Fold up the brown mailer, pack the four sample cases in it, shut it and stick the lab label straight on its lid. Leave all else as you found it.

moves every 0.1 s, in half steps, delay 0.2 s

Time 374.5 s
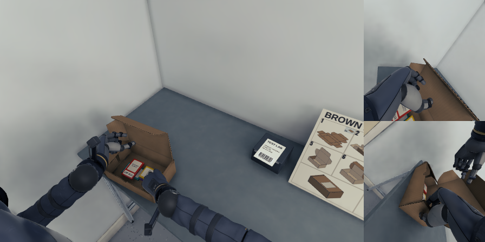C544 R463688361512586549420480556000t514539624i516557625m506544570r490540562l479540556e543638279 L439648385567544560566500425024t515480624i515426625m506457574r490460566l479461560e359666311

R555498496
R563498496500496500500t507535481m500500497r500501498l500501498
R566500495
R569500496500498500500m500500497r499501498
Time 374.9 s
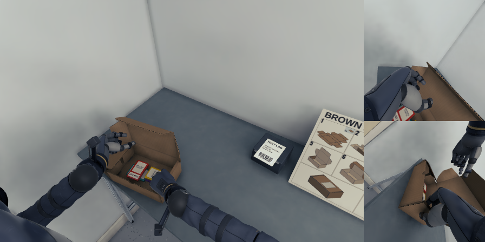C544 R473688360512586549419480555000t514539624i516557625m506544567r490540559l479540553e550632275 L440648385567544560566500425024t515480624i515426625m506457574r490460566l479461560e359666311

R568500495500498500500
R569498496500498500500m500501498r500501499l500501499
R568500495500498500500
R565500497499498502500
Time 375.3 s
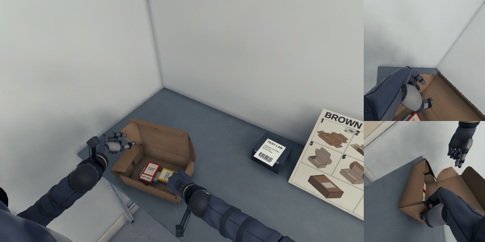C544 R488688359511586549418480553000t514539624i516556625m506544564r490541557l479540552e557623269 L440648385567544560566500425024t515480624i515426625m506457574r490460566l479461560e359666311

R559500497500498500500r499501499
R549498496500498500500
R536498497
R521500499
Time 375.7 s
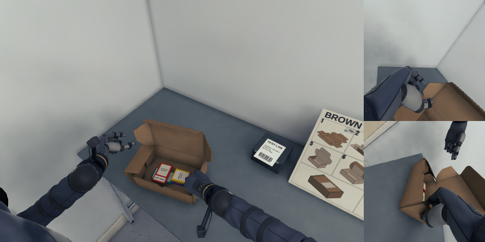C544 R501688359509586550417479551000t514539624i516556625m506545563r490542556l478541551e561614267 L440648385567544560566500425024t515480624i515426625m506457574r490460566l479461560e359666311

hold
Rt509535481
hold
hold
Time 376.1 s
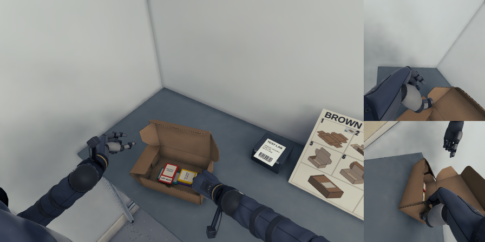C544 R504688358509586550417479551000t514539624i516556625m506545563r490543556l478541551e562612267 L439648385567544560566500425024t515480624i515426625m506457574r490460566l479461560e359666311

R498500499500504500500
R498502499500510500500
R498504499500512500500
R498504499500512500500
R498504499500508500500
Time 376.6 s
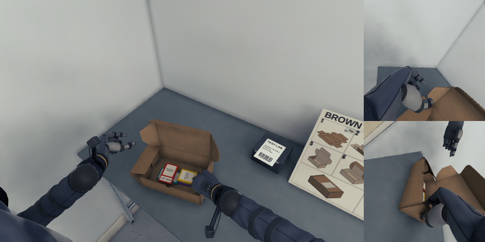C544 R504688358511586549419479555000t513539624i517556625m506545563r490543556l478541551e561616264 L440648385567544560566500425024t515480624i515426625m506457574r490460566l479461560e359666311

Rt510535480i507465479
hold
hold
Rt511536480
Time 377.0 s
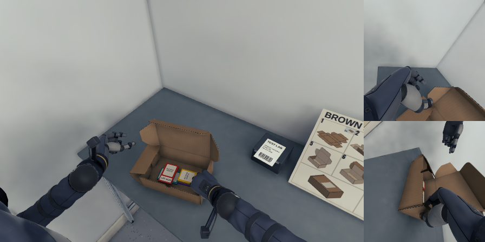C544 R504688358513586549421479558000t513539624i517556625m506545563r490543556l478541551e560619263 L440648385567544560566500425024t515480624i515426625m506457574r490460566l479461560e359666311

L499494504504502499500
L502486509510504501500
L502476515518506503500e493498504
L504466518526508505500e491496504
L505456520532510504500e486494507
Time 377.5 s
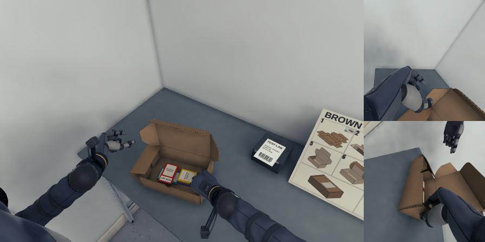C544 R504688358513586549421479558000t513539624i517556625m506545563r490543556l478541551e560619263 L440645387568540561564506424024t515480624i515426625m506457574r490460566l479461560e358665311

Rt512536480i507466480 L509446521538512506500e482492512
L512440518545516510500e480490513
L516436510550520515500e476488512
L520436501553524518500e474486514
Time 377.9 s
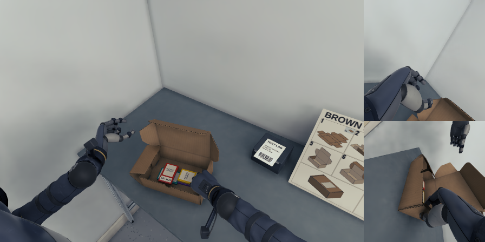C544 R504688358513586549421479558000t513539624i517556625m506545563r490543556l478541551e560619263 L442634391572527564556530423024t515480624i515426625m506457574r490460566l479461560e354663314

R500504500498502499500 L525438492556526523500e471484515
L530448481559530528500e471484515
L534460472559532534500e471482515
R501504498500500500500t513536480 L539478463558534540500e471480517
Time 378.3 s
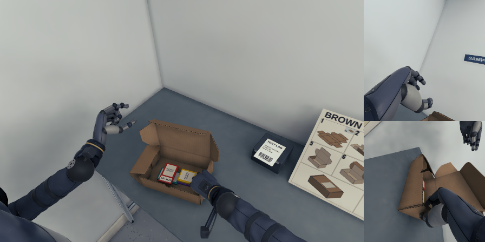C544 R504688358514586549422480559000t513539624i517556625m506545563r490543556l478541551e560619263 L447620390580515557534568435024t515480624i515426625m506457574r490460566l479461560e349660317

L538496458556534546500e471478517
L534518457555536550500
L527536460552536555500
L520556462547534558500
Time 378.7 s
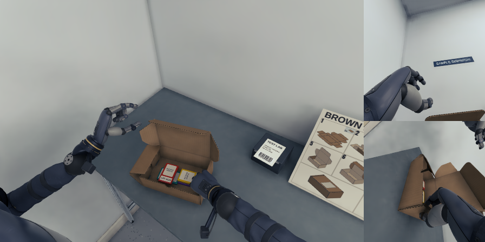C544 R504688358514586549422479558000t513539624i517556625m506545563r490543556l478541551e560619263 L455619381587522544493594466024t515480624i515426625m506457574r490460566l479461560e343656321

L508568469542530559500e477478517
L495580478535528561500e474474520
R500504500 L482584489531526562500e474472520
Rt514536479 L471584499528522559500e479476515
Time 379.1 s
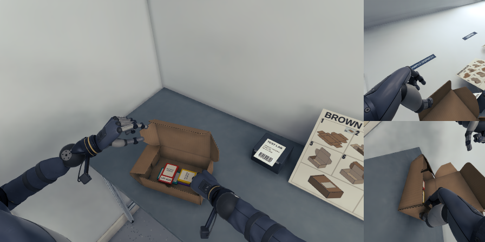C544 R504688358514586549422479558000t513539624i517556625m506545563r490543556l478541551e560619263 L457634374581547535449586502024t515480624i515426625m506457574r490460566l479461560e337651325

L462580502524518556500e479478515
L457572507520514551500e482480514
L456562511515512545500e487482511
L457550513511510538500e489484510
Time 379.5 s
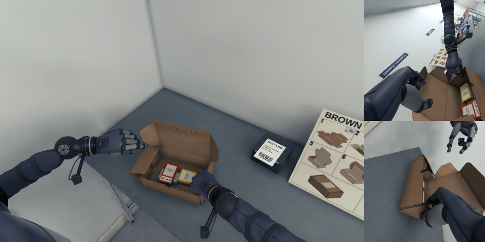C544 R504688358514586549422479558000t514539624i517556625m506545563r490543556l478541551e560619263 L449652374561570537421556524024t515480624i515426625m506457574r490460566l479461560e333646327

L463540513508506531500e492488508
L470530511506504524500e494492507
L480518507504502516500e497494505
L491508504502500509500e499496504
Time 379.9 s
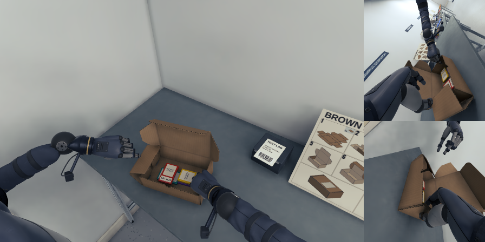C544 R504688358514586549421479558000t514539624i517556625m506545563r490543556l478541551e560619263 L440662377545580539412534532024t515480624i515426625m506457574r490460566l479461560e331644329

hold
hold
hold
hold
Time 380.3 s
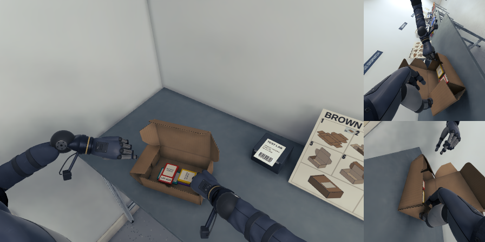C544 R504688358514586549421479558000t514539624i517556625m506545563r490543556l478541551e560619263 L439663377542582540410531532024t515480624i515426625m506457574r490460566l479461560e331643329

hold
Rt515536479 L502498501
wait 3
Lt500501500i500498500m500500501
Lt500508501i501491501m499499511r500500503l500500501
Lt499519501i502483501m498490532r499498527l501502514
Lt500526499i504476499m497462546r497473551l499490538
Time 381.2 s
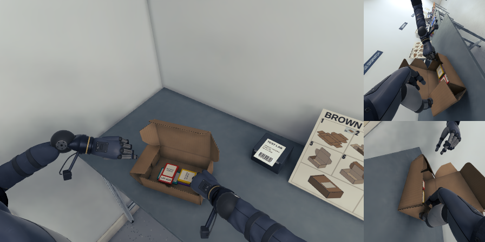C544 R504688358514586549421479558000t514539624i517556625m506545563r490543556l478541551e560619263 L439662377542581540411531532025t515481625i515425625m506457575r490460566l479461560e331643329

Lt500523498i504481499m498441537r496441549l493458546
Li504489499m500449517r499442526l491438527
Li502494499m501476502r501467506l495450505
Li501497499m500491499r501485498l499474493
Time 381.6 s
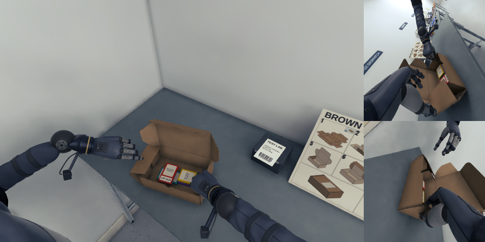C544 R504688358514586549421479558000t514539624i517556625m506545563r490543556l478541551e560619263 L439662377542581540411531532090t515509624i519398625m503410626r487420623l475436607e331643329

Lt500501500r500491498l501490495
Lm500497500l500495497
Rt516537479i508467481
L500512506499504496500t500488501i500507500m500508500r500508500l500508504
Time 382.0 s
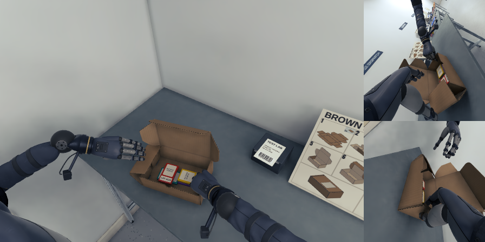C544 R504688358514586549421479558000t514539624i517556625m506545563r490543556l478541551e560619263 L439662377542581540411531532096t515512623i521396625m504394625r488394622l473399604e331643329

L501534519497512487500i500512500m500512500r500513500l500511505
L502552532497518481500t500486501i500512500m500512500r500513500l500511504
L504556538495518478500t500488500i500512500m500512500r500512500l500510502
L506552533497516481500t500487500i500513500m500512500r500513500l500507501
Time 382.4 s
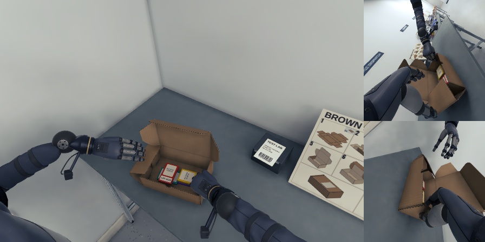C544 R504688358514586549421479558000t514538624i516556625m506545563r490543556l478541551e560619263 L439667379549579536415537537081t515501624i521406625m504403625r488404621l472407608e332645329

L506546522499510487500t500489500m500512500r500512500l500506500
L509540515t500496500m500505500r500505500l500504500
L510536511t500497500m500505500r500503500
L513526506501498502500t500494500i500504500m500502500
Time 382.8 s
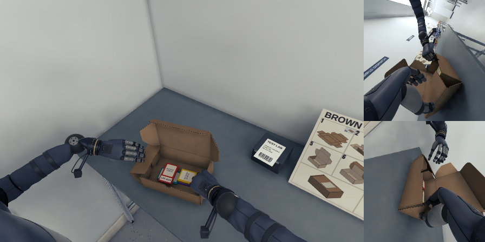C544 R504688358514586549421480558000t514539624i516556625m506545563r490543556l478541551e560619263 L441677385562573529424547544053t515487624i521420625m504418625r488419621l473417609e340652328

L521508497502496507500t500499500i500501500m500502500
L530498487503494513500t500492499i500505500m500503499e504498509
L535496485502490515500t500502500i501499500m500501500
L536498483504490518500
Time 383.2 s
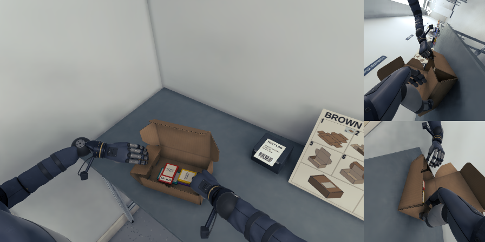C544 R504688358514586549421480558000t514538624i516556625m506545563r490543556l478541551e560619263 L445681386559575531421544543048t515484624i520422625m504420625r488420621l472418609e342653329

L533502484506494518500
L533508486504496516500t501502500i500499500
L530516489503500513500
L523516492504502509500t501499500
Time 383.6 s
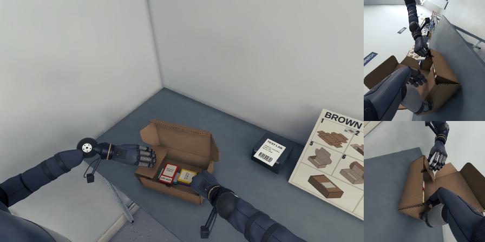C544 R504688358514586549421480558000t514538624i516556625m506545563r490543556l478541551e560619263 L451682383547580537414532540050t514486624i521421625m504421625r488420621l472418609e345652333

Lt501498500
Lt501498500r500502500l500502500
Lt501491500i500503500m500502500r500506500l500506500
Lt501484498i500507499m500504499
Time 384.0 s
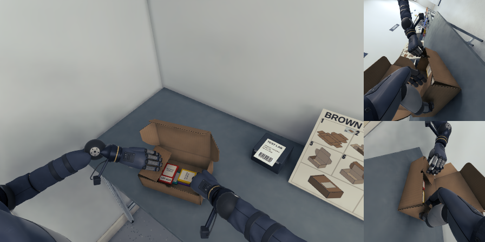C544 R504688358514586549421480558000t514538624i516556625m506545563r490543556l478541551e560619263 L455684381542582538412526540053t514489624i521421625m504421625r488420621l472419609e347654334

R500502500t510522491i504481492 L502502499t502478497i500510499m500505499
R500500500t501502499i500498499 L502506499t502483498i500506499m500503499
R496498499t499499500i498501500 L505504497498500499500t502488499i500502500m500502500r500503500l500503500
R495496497t497498500i493504500 L505502497t502494499i500499500m500500501
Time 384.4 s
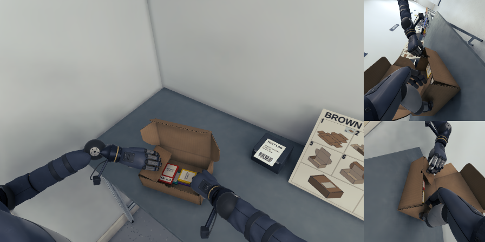C544 R505688359514586549422480559000t517538624i523555625m506545563r490543556l478541551e560618263 L454685381542582538412526540041t514483624i521429625m504426625r488426621l472424609e347654334

R495480497t500499499i498504500 Lt502499500i500498501m500499501
R494456492t501495499i499508500m500500502r500499502l500499502e513466499 Lt502500500i500497500
R487442493498500499500t501487499i498515500m500498504r500499504l500499503e513460506 Lt501501501m500499500
R478444498491504495500t501484499i498514500m500499508 Lt501501500i500498500m500499500
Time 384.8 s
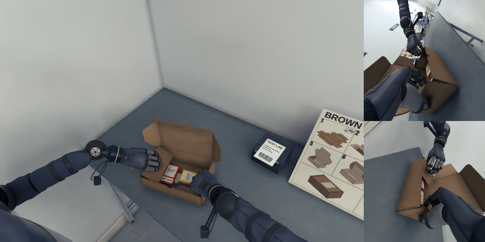C544 R504685358514586548422480559006t514531625i517559625m506545563r490542556l478541551e561615262 L455685381542583537412527540039t514481624i521427625m504426625r488429621l472427609e348654334

R464462509483508493500t501489500m500499504r500499506l501499505 Lt501501500m500499500
R455482523476510489500t501497500m500500506 Lt501498500i500501501m500502500r500503500l500502500
R446496531471510486500i500501500r500499505l500500503 Lt501498500m500502500
R443500535471512486500t500502500m500500504r500500502l500500502
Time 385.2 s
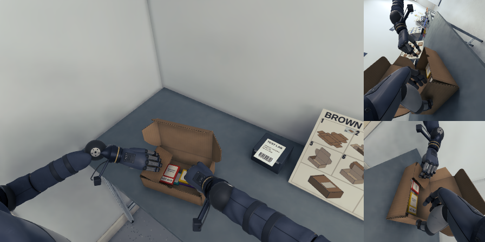C544 R499675358518589541423487563028t515516624i515574625m506544569r490541562l478540556e561610272 L455685381542583537412527540044t514483624i521425625m504425625r488429621l472427609e348654334

R445506535472512488500r500500502
R452518533476510489500e446494593
R463532530482506491500l501500501
R479540523 Lt500499500
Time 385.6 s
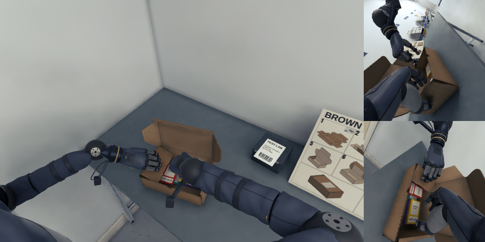C544 R487676364529594519429508570026t515518624i515575625m506543574r490540566l478539559e551609293 L455685381542583537412527540042t515483624i521426626m504427625r488432621l472429609e348654334

R492546516
R496546514500500500500
R497536512
R496518507
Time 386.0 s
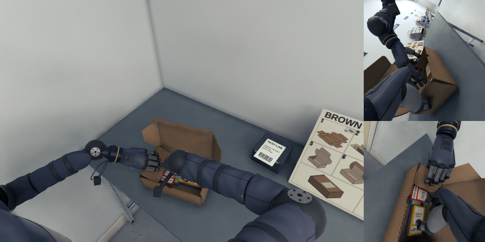C544 R484685369533594513430515570026t515518624i515575625m506543574r490540566l479539559e545613299 L455685381542583537412527540042t515483624i521426626m504427625r488432621l472429609e348654334

hold
hold
R501500498
R502504499499502498500
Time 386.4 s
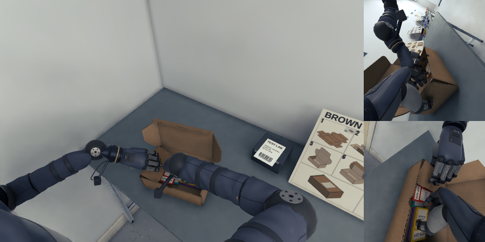C544 R483689370533594513430515570026t515518624i515575625m506543574r490540566l479539559e544615300 L455685381542583537412527540042t514483624i521426626m504427625r488432621l472429609e348654334

R505512497492506492500
R505518495489506489500
R503520497
R501520498499502498500
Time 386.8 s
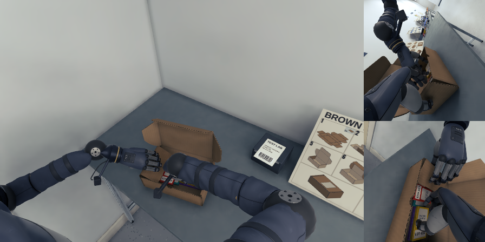C544 R484690370537593508433520571026t515518624i515575625m506543574r490540566l479539559e542615302 L455685381542583537412527540042t514483624i521426626m504427625r488432621l472429609e348654334

R501520498
R502514501
R507512498
R509512498i501502501
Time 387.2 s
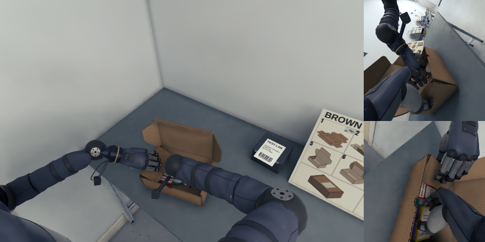C544 R484693369538592507434522572025t515518624i515573625m506543574r490540566l479539559e541617302 L455685381542582537412527540042t514483624i521426626m504427625r488432621l472429609e348654334

R513512497i501503501
R515512498
R517512498i500504501
R519514499
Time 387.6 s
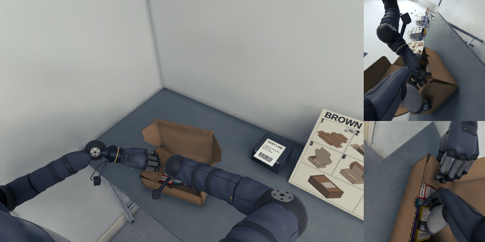C544 R484693369538592508434521572025t515518624i515574625m506543574r490540566l479539559e541617301 L455685381543582537412527540042t514483624i521426626m504427625r488432621l472429609e348654334

R519514499
R519516499
R517518498
Ri500503501
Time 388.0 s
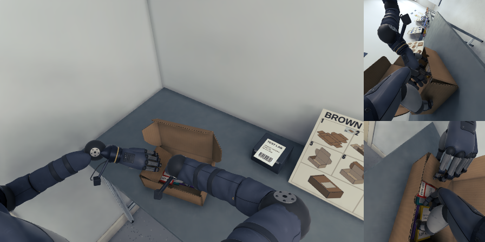C544 R485693369537592508433521572026t515518624i515575625m506543574r490540566l479539559e542617301 L455685381543582537412527540042t514483624i521426626m504427625r488432621l472429609e348654334

hold
R511518499
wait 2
R511510497t500493500i500513500
R509500498t500484500i501524499
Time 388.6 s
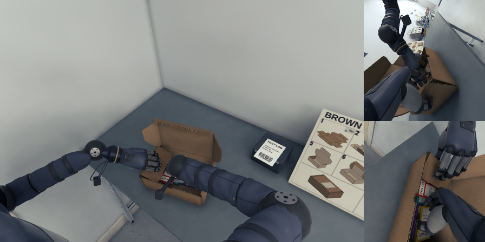C544 R486693370537592508433520572025t515518624i515574625m506543574r490540566l479539559e542617301 L455685381543582537412527540042t514483624i521426626m504427625r488432621l472429609e348654334

R506490500t500484500i501528498
R501484502498502499500i501525497e500484508
R501482502500512506500i501512498
R501482502503524513500i500495501
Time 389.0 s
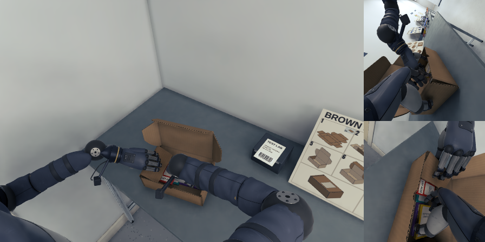C544 R487692369538592507434522572053t515503624i516599624m506543574r490540566l479539559e543615301 L455685381542583537412527540042t514483624i521426626m504427625r488432621l472429609e348654334

R504484499502532517500i499489502
R504486499501532519500i499490502
R506488502504532518500
R504488501504532518500
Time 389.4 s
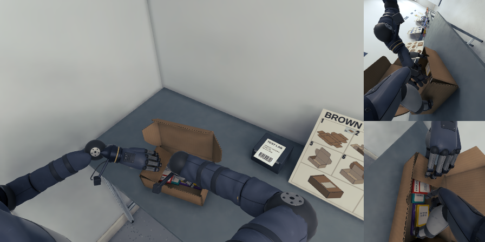C544 R487688369530595502446515583054t515501624i515596625m506543574r490540566l479539559e545617298 L455685381542583537412527540042t514483624i521426626m504427625r488432621l472429609e348654334

R504486501504532518500i500499500
R503486503504532518500
R501488502503532519500
R501490502503530519500e504512486
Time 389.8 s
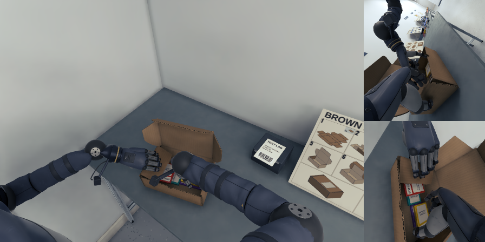C544 R487686370517599499466507594052t515501624i515593625m506543574r490540566l479539559e546620294 L455685381542583537412527540042t514483624i521426626m504427625r488432621l472429609e348654334

R503490505504530518500e503510488
R502490507504532518500
R500492506504532518500
R498490506504532518500
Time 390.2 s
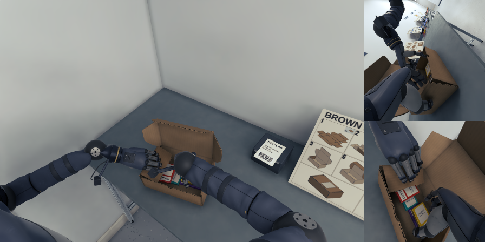C544 R487683371503600499488501599052t515501624i515593625m506543574r490540566l479539559e547623291 L455685381542583537412527540042t514483624i521426626m504427625r488432621l472429609e348654334

R498492506504532518500
R498492508504532518500
R498496508504530518500
R496500507504530518500
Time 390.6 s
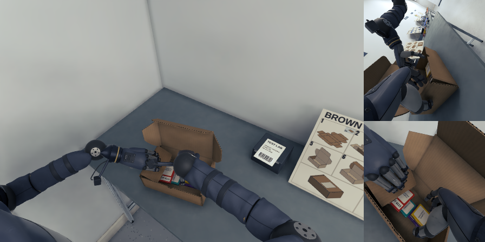C544 R486681372490599502512499599052t515501624i515593625m506543574r490540566l479539559e545628288 L455685381542583537412527540042t514483624i521426626m504427625r488432621l472429609e348654334

R494512507502528517500
R490526506502526515500e482526497
R486542505502516509500
R485548502
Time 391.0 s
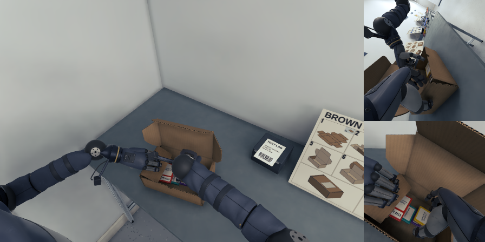C544 R485683374478597508533500595052t515501624i515593625m506543574r490540566l479539559e542633287 L455685381542583537412527540042t514483624i521426626m504427625r488432621l472429609e348654334

R490534499
R498514499
hold
hold
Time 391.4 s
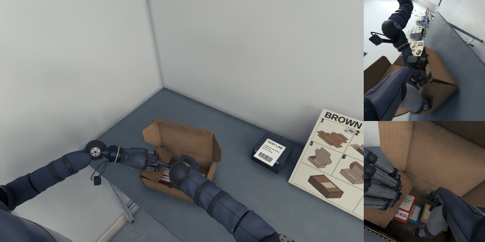C544 R482690374476597509537500593052t515501624i515593625m506543574r490540566l479539559e539637287 L455685381542583537412527540042t514483624i521426626m504427625r488432621l472429609e348654334

R491514502
R484528506
R486534505
R493530502
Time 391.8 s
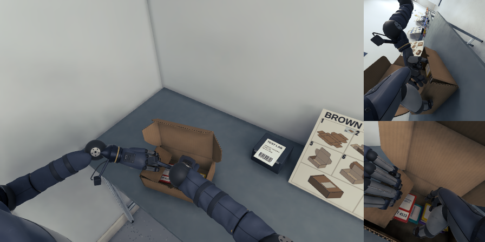C544 R481692375476597509537500593052t515501624i515593625m506543574r490540566l479539559e538638287 L455685381542583537412527540042t514483624i521426626m504427625r488432621l472429609e348654334

R498520501
hold
hold
hold
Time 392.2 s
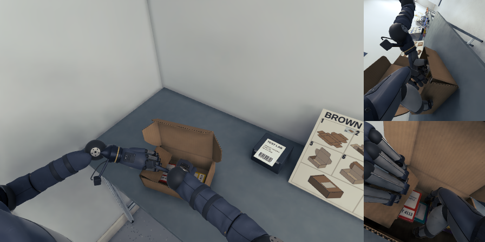C544 R480698376476597509537500593052t515501624i515593625m506543574r490540566l479539559e536640287 L455685381542583537412527540042t514483624i521426626m504427625r488432621l472429609e348654334

Rt500510500i500492500
Rt500514500i500488500
Rt500513500i500488500
Rt500512500i500488500
Rt500506500i500493500
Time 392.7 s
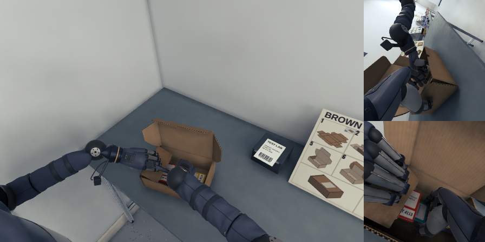C544 R480697376476597509537500593035t515512624i515582625m506543574r490540566l479539559e536640287 L455685381542583537412527540042t514483624i521426626m504427625r488432621l472429609e348654334

Rt501521497i502479497m500500497r500500497l500500498
Rt503535491i504466491
Rt503539489i504463489m500500497r500500497l501500497
R502500499t504541487i505460486m500500497r500500497
R506500500m500500497l501501498
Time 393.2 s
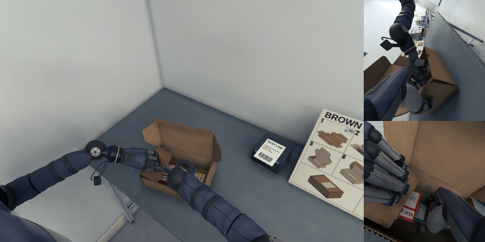C544 R480697376476597510537500593032t515515624i515579626m506544571r490540564l479539558e536640287 L455685381542583537412527540042t514483624i521426626m504427625r488432621l472429609e348654334

R510500503t503541487i507460487m500500497r500500497l500500498
R512500503m500500497l500500498
R510500503m500500497r500501497l500500498
Rt502539488i506462488m500500497l500501498
